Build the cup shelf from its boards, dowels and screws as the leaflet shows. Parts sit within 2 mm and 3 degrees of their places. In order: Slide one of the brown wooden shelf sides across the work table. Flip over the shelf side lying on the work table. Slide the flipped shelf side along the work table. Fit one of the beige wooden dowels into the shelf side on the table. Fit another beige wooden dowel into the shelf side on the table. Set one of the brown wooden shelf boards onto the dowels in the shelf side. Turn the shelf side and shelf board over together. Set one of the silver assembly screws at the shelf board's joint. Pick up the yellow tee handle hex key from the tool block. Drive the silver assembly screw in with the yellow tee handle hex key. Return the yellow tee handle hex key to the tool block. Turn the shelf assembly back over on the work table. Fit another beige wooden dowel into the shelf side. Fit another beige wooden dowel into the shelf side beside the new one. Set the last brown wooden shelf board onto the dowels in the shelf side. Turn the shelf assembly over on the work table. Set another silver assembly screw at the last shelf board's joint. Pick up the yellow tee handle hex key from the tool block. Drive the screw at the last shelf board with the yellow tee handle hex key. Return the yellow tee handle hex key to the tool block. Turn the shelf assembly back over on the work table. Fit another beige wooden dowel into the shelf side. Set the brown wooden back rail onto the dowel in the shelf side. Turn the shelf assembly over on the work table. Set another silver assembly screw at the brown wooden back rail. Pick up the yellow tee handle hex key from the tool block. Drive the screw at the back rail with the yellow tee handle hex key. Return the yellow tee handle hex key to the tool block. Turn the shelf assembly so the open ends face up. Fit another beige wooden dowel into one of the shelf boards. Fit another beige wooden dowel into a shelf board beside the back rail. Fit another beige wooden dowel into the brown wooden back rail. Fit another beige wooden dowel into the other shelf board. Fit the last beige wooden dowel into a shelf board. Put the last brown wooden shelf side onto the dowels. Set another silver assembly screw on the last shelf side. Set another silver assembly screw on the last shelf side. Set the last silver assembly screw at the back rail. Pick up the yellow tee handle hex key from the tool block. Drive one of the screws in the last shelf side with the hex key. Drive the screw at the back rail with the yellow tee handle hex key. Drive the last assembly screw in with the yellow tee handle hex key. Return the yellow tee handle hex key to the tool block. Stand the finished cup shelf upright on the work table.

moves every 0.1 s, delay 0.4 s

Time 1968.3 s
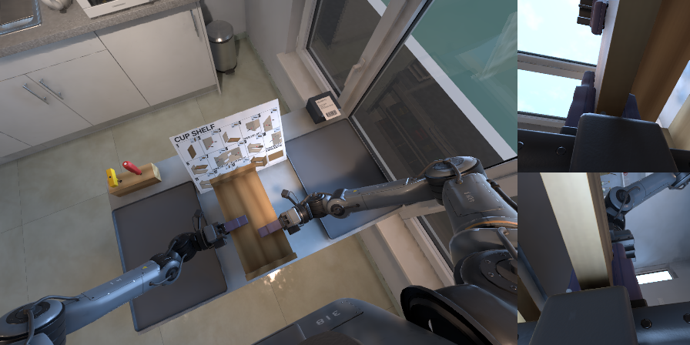C571 R501686259410499457501400501020e610619283 L491686270592501540500600498021e396619210

R500503501 L500499501
R500505501 L500501501501501499500
R500506501503499498500 L500502500
R500506501 L500502500501501499500
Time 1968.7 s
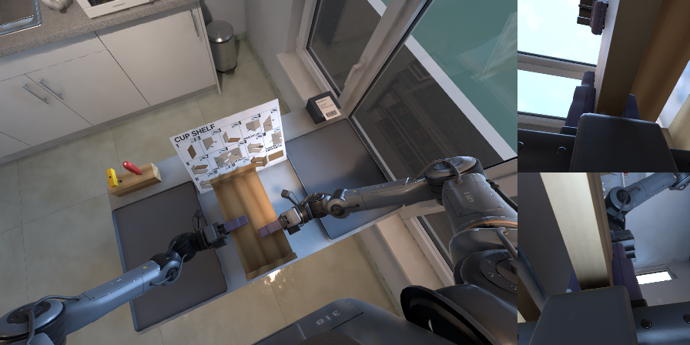C571 R501686259410499457501400501020e610619283 L491686270592501540500600499021e397620210

R500505501 L500501501
R500503501 L499500501
R500503502 L500499501
R501503502 L500499501
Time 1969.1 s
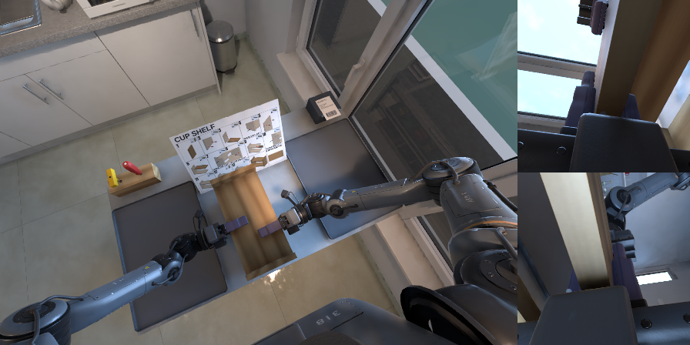C571 R501688259410500457500400500020e610620283 L491688270592500540500600500021e398621210

R501503501 L500499501
R501504501 L500500501
hold
R501505501
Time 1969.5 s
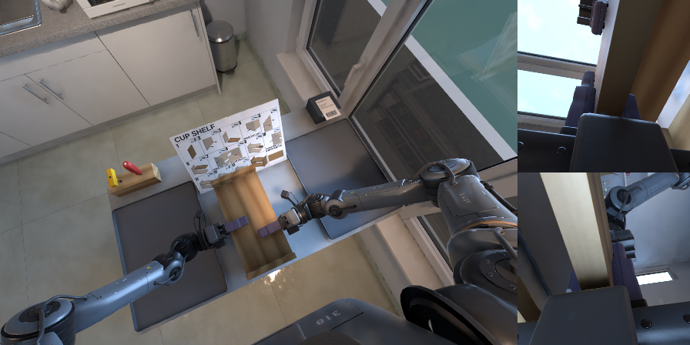C571 R501690259410500457500400499020e609621282 L491690270592500540500600500021e399622210

hold
hold
L500498501499501499500
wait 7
R501506501502499498527 L500501501501500500527
R501505501 L500503501502500500500
R501504501
R501502501 L500503500
hold
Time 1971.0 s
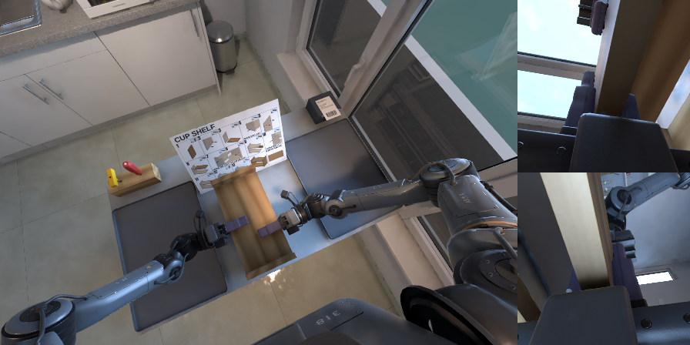C571 R501690259410500457500400499020e609621282 L491690270592500539500600500021e399622210

hold
hold
R500499500500500500500 L500502498
hold
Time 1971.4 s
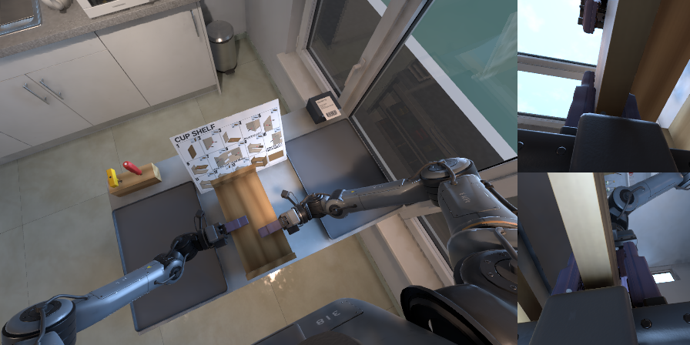C571 R501691259410502457499400498047e609620282 L491690270592500539500600500021e399622210

hold
hold
hold
R505501502 L495501498
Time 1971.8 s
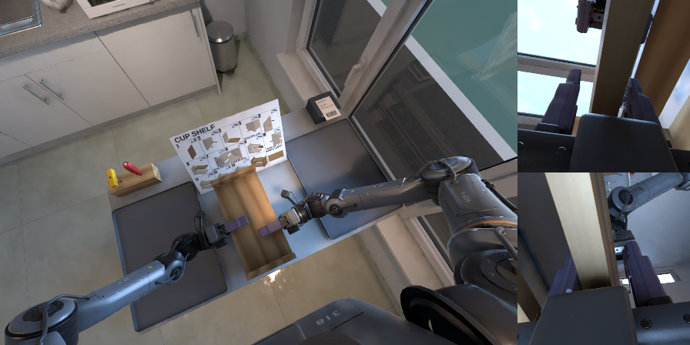C571 R501690259410502457499400498047e609620283 L491690270592499539500600501048e400623210

R511501505 L488501495
R520500510 L479500491
R526499513 L473500488
R529499515 L470500487
R530499516500499500509 L469499486500501500509
R531496516 L468495487500502500500
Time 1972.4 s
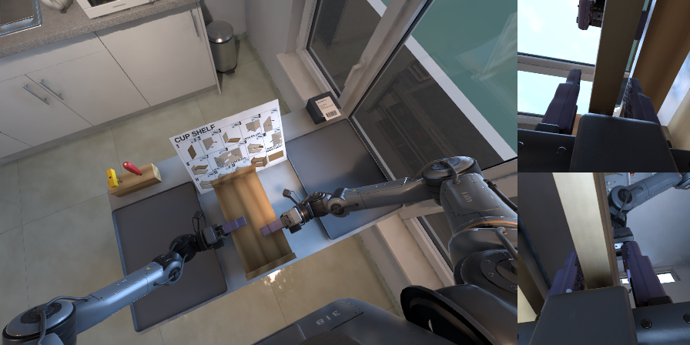C571 R503691260410502457499400498047e610619283 L488691269592499539500600501048e399623208

R531491517500497501500 L468490488500503500500
R533486520500494501500 L466484488500504499500
R534482524500493500500 L463479487500506499500
R534480524500492500500 L462478486500506500500
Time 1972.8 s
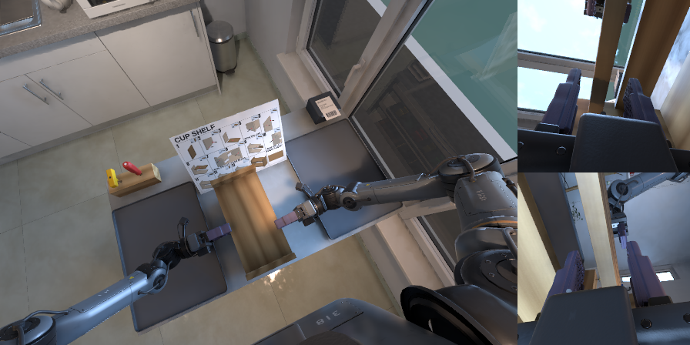C571 R516690267410503456498400498047e616614283 L475690264592500539500600501048e393619202

R532482522500492500500 L464478485500506500500
R524486517499493500500 L472482489500505500500
R516491512499495500500 L482489494500504500500
R508495506 L492495498
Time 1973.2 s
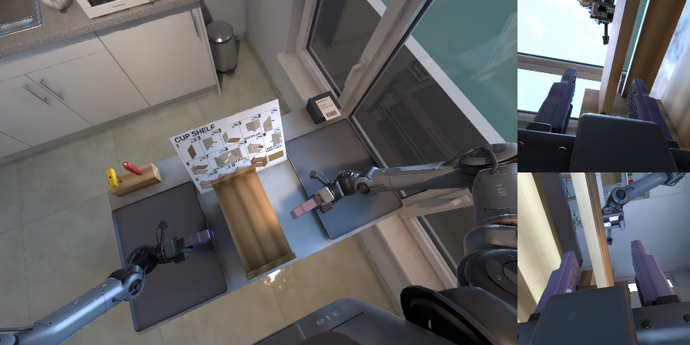C571 R531684276413502450499400497056e621605285 L460684258594499533500600501057e385610197

hold
hold
hold
L500500500
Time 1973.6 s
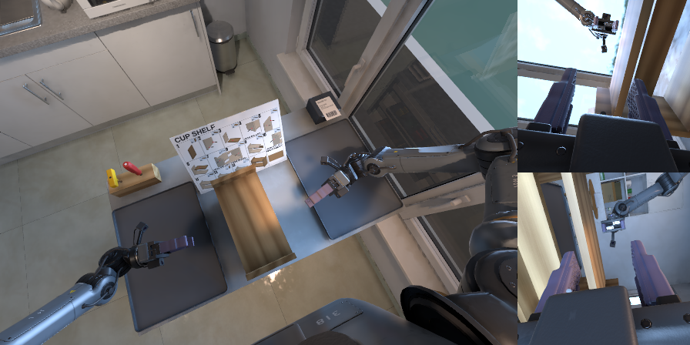C571 R542678284419502442499400498056e622597289 L447676253596500526500600501057e380601194

hold
hold
hold
hold
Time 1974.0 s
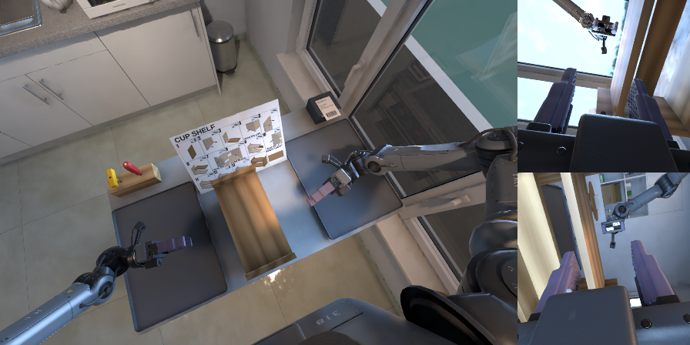C571 R542678284419502442499400498056e622597289 L447676253597500526500600501057e380601194

hold
hold
hold
hold
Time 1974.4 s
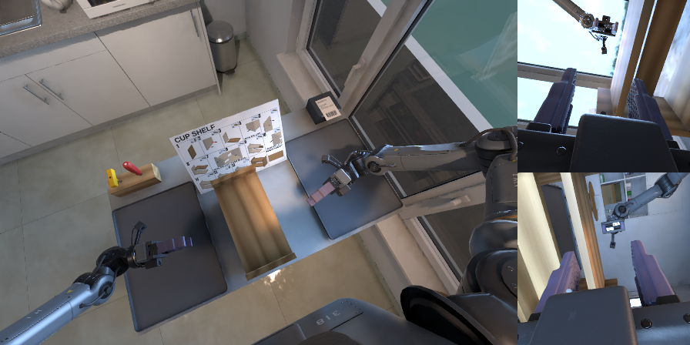C571 R542678284419502442499400498056e622597289 L447676253597499526500600501057e380601194

hold
hold
hold
hold
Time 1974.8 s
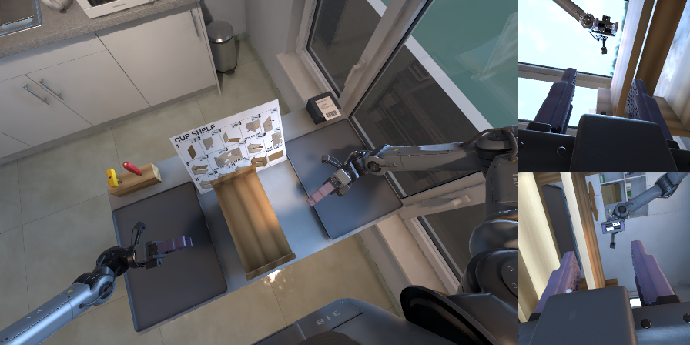C571 R542678284419502442499400498056e622597289 L447676253597499526500600501057e380601194

done
